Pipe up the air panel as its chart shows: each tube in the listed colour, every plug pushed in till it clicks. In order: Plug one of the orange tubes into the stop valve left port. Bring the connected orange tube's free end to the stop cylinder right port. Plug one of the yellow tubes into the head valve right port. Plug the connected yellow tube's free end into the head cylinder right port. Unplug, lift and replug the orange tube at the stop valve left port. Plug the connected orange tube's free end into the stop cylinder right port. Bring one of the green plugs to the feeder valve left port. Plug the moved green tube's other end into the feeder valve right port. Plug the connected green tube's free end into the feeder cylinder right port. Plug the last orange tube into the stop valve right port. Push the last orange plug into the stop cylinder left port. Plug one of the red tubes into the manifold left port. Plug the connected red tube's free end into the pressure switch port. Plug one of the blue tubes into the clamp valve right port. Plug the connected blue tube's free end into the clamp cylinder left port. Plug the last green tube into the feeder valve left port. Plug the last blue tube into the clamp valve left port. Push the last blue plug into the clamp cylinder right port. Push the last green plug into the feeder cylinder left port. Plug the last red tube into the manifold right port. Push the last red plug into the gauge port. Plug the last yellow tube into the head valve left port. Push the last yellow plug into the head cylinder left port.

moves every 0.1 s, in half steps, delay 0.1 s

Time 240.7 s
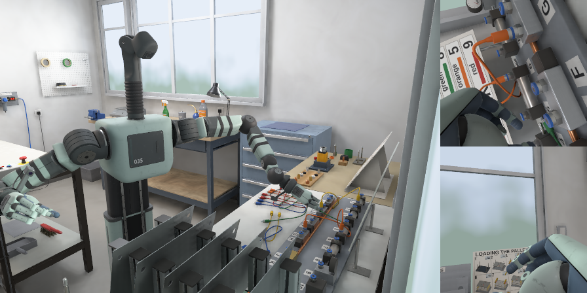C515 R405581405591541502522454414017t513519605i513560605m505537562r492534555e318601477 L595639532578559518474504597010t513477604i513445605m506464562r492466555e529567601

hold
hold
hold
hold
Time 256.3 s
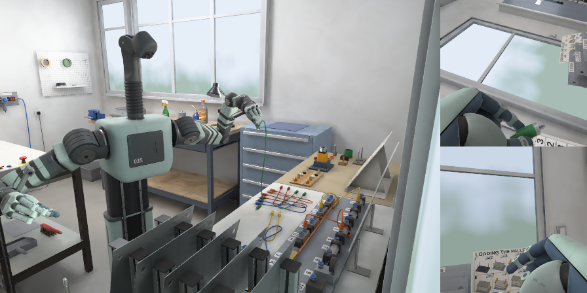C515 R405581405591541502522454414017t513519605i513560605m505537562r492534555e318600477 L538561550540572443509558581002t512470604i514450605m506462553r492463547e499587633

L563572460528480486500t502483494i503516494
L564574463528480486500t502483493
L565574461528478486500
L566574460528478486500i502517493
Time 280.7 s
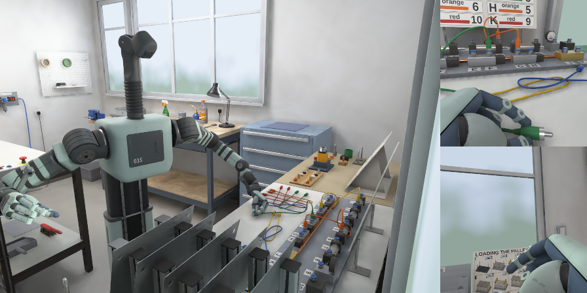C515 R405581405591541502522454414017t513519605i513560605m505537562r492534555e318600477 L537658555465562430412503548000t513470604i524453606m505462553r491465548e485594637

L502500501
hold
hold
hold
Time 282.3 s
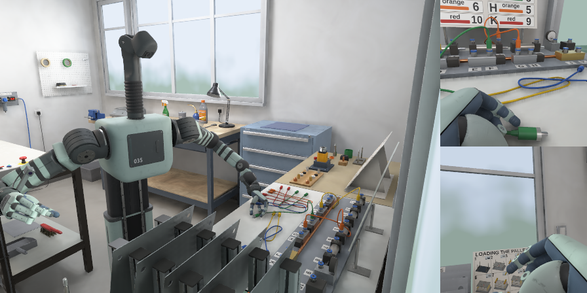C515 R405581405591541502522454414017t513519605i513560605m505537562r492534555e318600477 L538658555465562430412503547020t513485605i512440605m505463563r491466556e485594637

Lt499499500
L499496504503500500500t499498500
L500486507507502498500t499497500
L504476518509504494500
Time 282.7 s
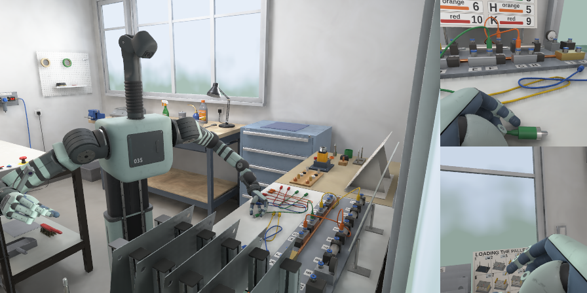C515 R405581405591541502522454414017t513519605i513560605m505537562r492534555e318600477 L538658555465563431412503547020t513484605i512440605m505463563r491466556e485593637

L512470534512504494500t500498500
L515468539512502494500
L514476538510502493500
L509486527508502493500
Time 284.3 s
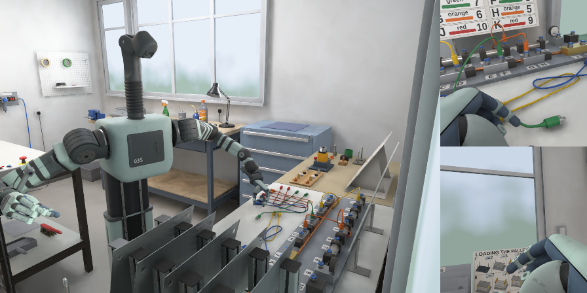C515 R405581405591541502522454414017t513519605i513560605m505537562r492534555e318600477 L541651565468573440414503550017t513481605i512440605m505463563r491466556e485584640

hold
hold
hold
hold
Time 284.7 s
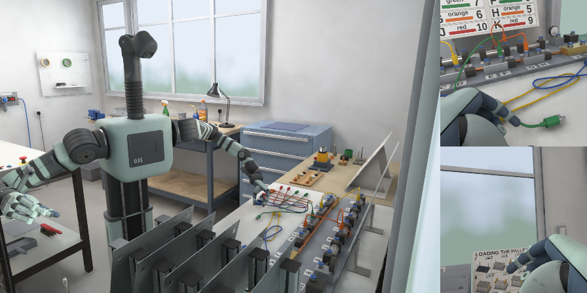C515 R405581405591541502522454414017t513519605i513560605m505537562r492534555e318600477 L541651565468573440414503550017t513481605i512440605m505463563r491466556e485584640

L497502480500502500500
L495504461500506500500
L495506454500506500500
L495512454502504501500
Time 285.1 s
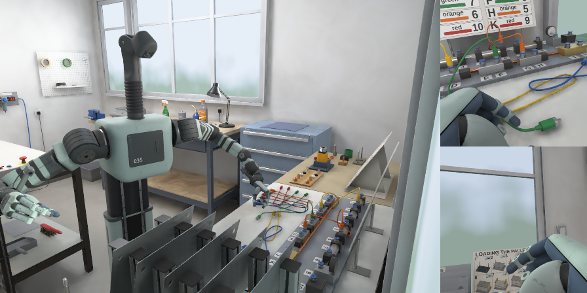C515 R405581405591541502522454414017t513519605i513560605m505537562r492534555e318600477 L541651561466573441415503552017t513481605i512440605m505463563r491466556e487584639

L494520458500504500500
L495526466500506500500e523522483
L499526482e515518487
L499520492
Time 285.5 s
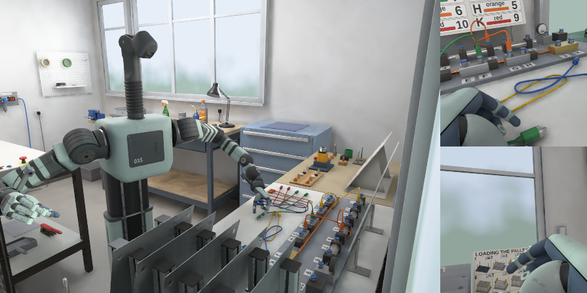C515 R405581405591541502522454414017t513519605i513560605m505537562r492534555e318600477 L540656552464573442417502555017t513481605i512440605m505463563r491466556e493588636

L498510499
hold
Lr500501500
hold
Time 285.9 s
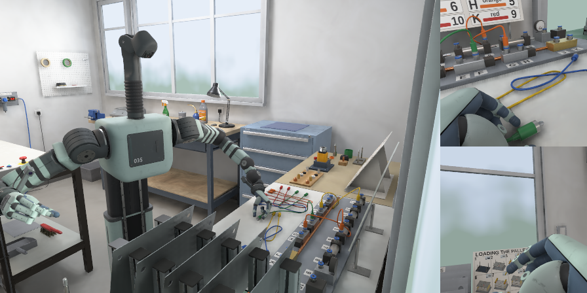C515 R405581405591541502522454414017t513519605i513560605m505537562r492534555e318600477 L540658550463573443417502556017t514481605i512440605m505463563r491466556e494589635

L500502500
L504504495t498500500
L504508491t498500500
L505508494
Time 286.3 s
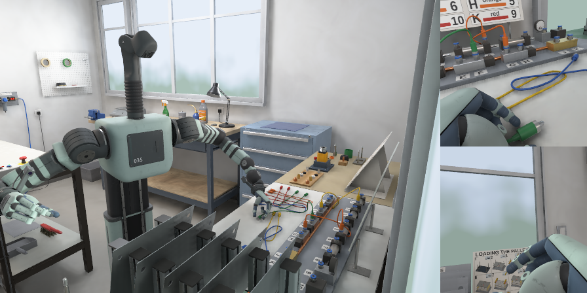C515 R405581405591541502522454414017t513519605i513560605m505537562r492534555e318600477 L540658550463573443417502556017t514481605i512440605m505463563r491467556e495589634

L501506498t496499499
L500506500
Lt495498499
Lt496497499i500501500
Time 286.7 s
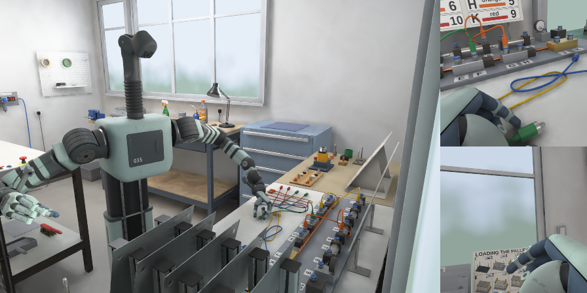C515 R405581405591541502522454414017t513519605i513560605m505537562r492534555e318600477 L541659549463573443417502556018t515483604i513441605m505463563r491467556e496589634

Lt498491499i501507499m500500498r500499498
Lt499485497i502513497m500500497r500500497
Lt499483496i502515496
Lt499486496i501512496m500500497r500500498
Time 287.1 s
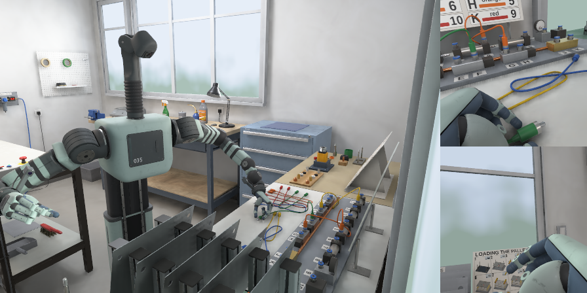C515 R405581405591541502522454414017t513519605i513560605m505537562r492534555e318600477 L541659549463573443417502556005t516474603i514450603m506463560r491466554e496590634

Lm500500497r500500498
Lt499489497i501509497r500500498
Li502510497m500500497r500500498
Lt499488497r500500498
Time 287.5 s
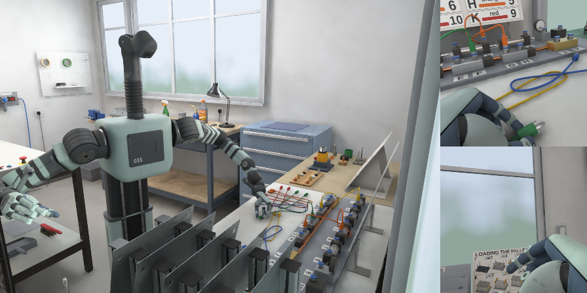C515 R405581405591541502522454414017t513519605i513560605m505537562r492534555e318600477 L541659549463573443417502556003t516472603i514451603m506463558r491466551e496590634

Lt499488496i502511496m500500498r500499498
Lt499487496m500500498r500499498
hold
hold
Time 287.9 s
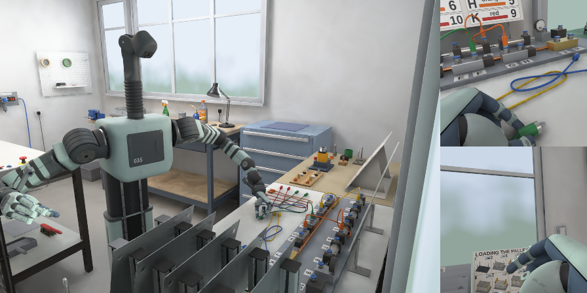C515 R405581405591541502522454414017t513519605i513560605m505537562r492534555e318600477 L541659549463573443417502556002t516472603i515450604m506463555r491466549e496589634

Li501512496m500499498r500499499
hold
hold
hold
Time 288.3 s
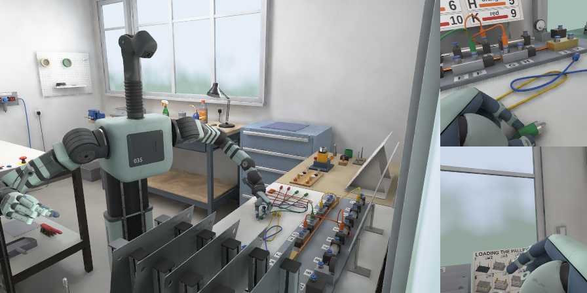C515 R405581405591541502522454414017t513519605i513560605m505537562r492534555e318600477 L541659549463573443417502556003t516472603i514450604m506462553r491465548e496589634

hold
hold
hold
hold
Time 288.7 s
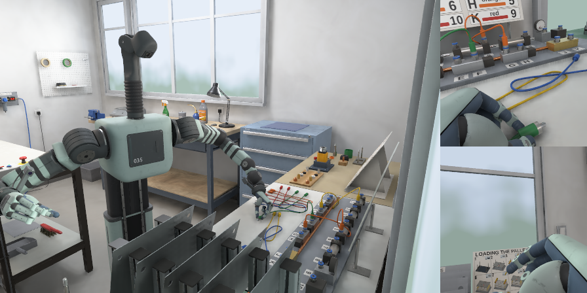C515 R405581405591541502522454414017t513519605i513560605m505537562r492534555e318600477 L541659549464573443417503556003t516472603i514451604m506462552r491464548e496589634

L500486500
L500466497501500498500
L504442488502504491500t499489496i501511496r500499499
L510428477505510484500t499494498i500506498
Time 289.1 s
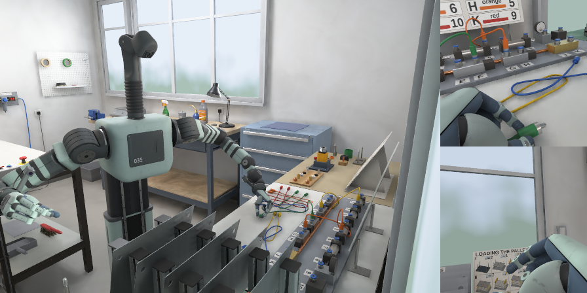C515 R405581405591541502522454414017t513519605i513560605m505537562r492534555e318600477 L541654548464574443417503556003t515471603i514450604m506462552r491464548e495587635

L514422465510516477500t499496499i500504499
L517420458512518471500t499495499i501505499
L520422455511520468500i501505499m500500501
L521424456511520468500
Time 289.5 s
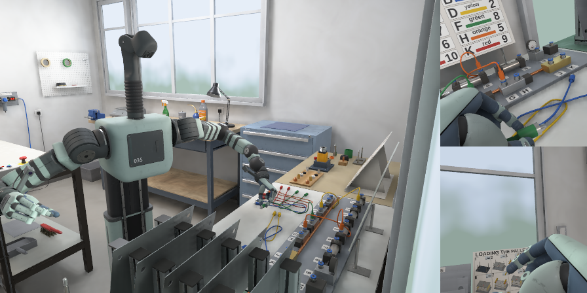C515 R405581405591541502522454414017t513519605i513560605m505537562r492534555e318600477 L545639542472582451424512564004t514472604i513450605m506462552r491463547e499582634

L521424453511520468500i500506498
L522426451511520468500
L524432445511520468500
L528440441513518470500
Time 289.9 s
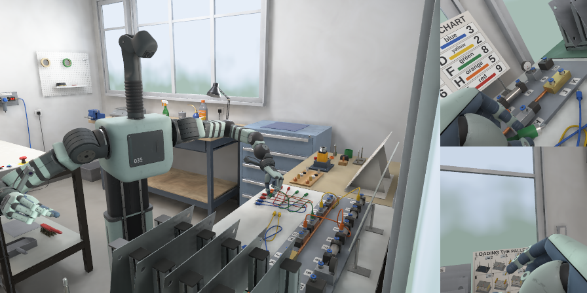C515 R405581405591541502522454414017t513519605i513560605m505537562r492534555e318600477 L550623532486592462439522576003t513472604i513450605m506462553r491463547e508577629

L530448435513518470500
L532456431511520468500
L535466428511520468500
L535474424511520468500
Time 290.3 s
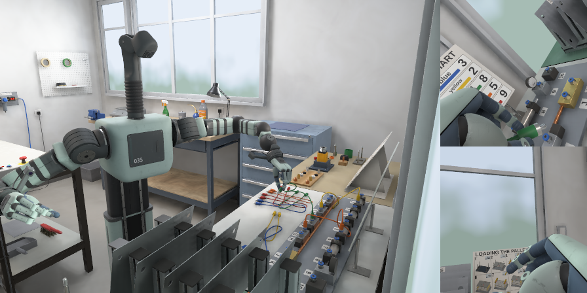C515 R405581405591541502522454414017t513519605i513560605m505537562r492534555e318600477 L558612518503596472457527586004t513472604i513450605m506462553r491463547e520569617

L537482422511518468500t501492498i501508498
L535490424511518468500t501490497i501509497
L535494424511520468500t501489496i502511496
L537498422511520468500t501488496i502513495
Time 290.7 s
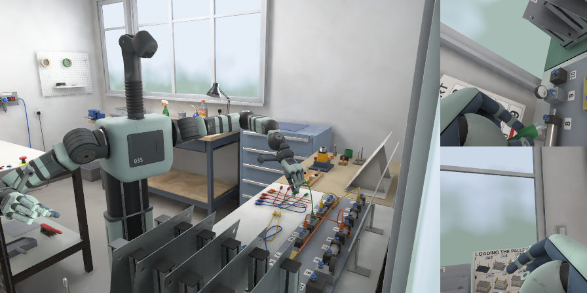C515 R405581405591541502522454414017t513519605i513560605m505537562r492534555e318600477 L567608501523595479477526594003t514471604i513450605m506462553r491463547e530561600

L538502424511518468500t501486495i502514494
L538502424510518467500m500500499
L535506424510520467500t501485495i503515495
L534510425511520468500
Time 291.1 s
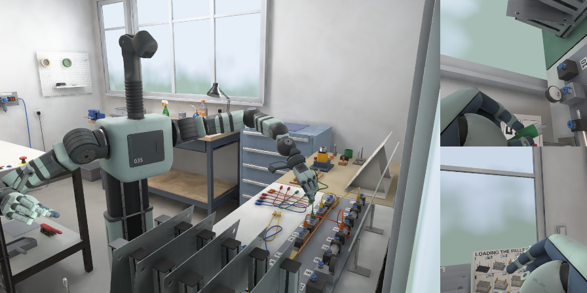C515 R405581405591541502522454414017t513519605i513560605m505537562r492534555e318600477 L576608484542589483497520598002t514471604i513450604m506462553r491463547e534556581

L534526433511518468500e500512414
L529540442510518470500e498526423
L517562465510518470500
L505574486509518472500
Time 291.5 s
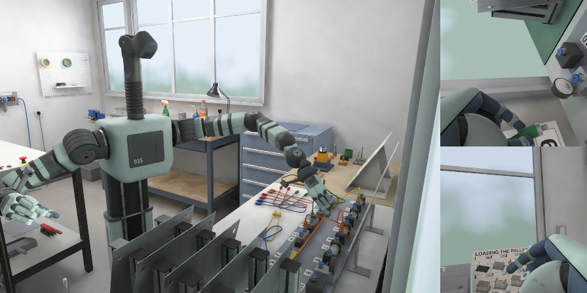C515 R405582404591541502522455414017t513519605i513560605m505537562r492534555e318601477 L584613468559579483515510598002t514471604i515450605m506462552r491463547e534558562

L499580502507514478500
L496574505504508485500t501491497i500510496
L498558503503504492500t501495499i499506498
L499536502m500500501
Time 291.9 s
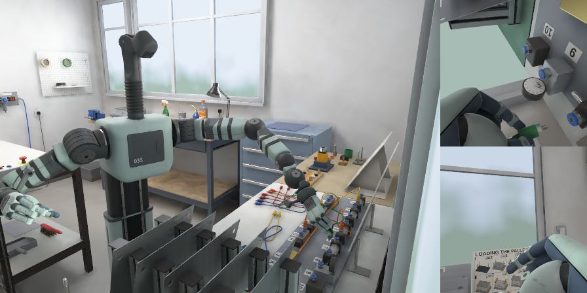C515 R405581405591541502522454414017t513519605i513560605m505537562r492534555e318600478 L585629466570569481526501597002t514471604i515450605m506462552r491463547e534565557

L498516503
Li501506498
hold
hold
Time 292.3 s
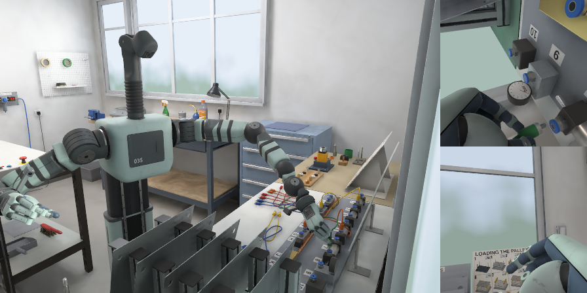C515 R405581404591541502522454414017t513519605i513560605m505537562r492534555e318600478 L585634466571568481526499596003t515472604i513450605m506462553r491463547e534567556

hold
hold
hold
hold
